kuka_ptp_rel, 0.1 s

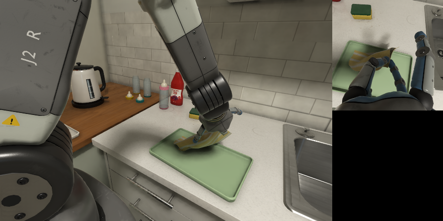R joints 28 16 130 111 23 -6, 439 -126 129, 73 3 -69, -40 -80 -45, 0, tips 0 -4 123, 75 0 122, 0 7 125, -83 0 119. Torso joints 278. Camera -10 -222 384, 76 49 -43, 55 -84 2

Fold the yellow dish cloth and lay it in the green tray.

PTP_REL {A1 2.01, A2 1.94, A3 -1.36, A4 -5.10, A5 0.81, A6 7.26}
GRIP(0.1)
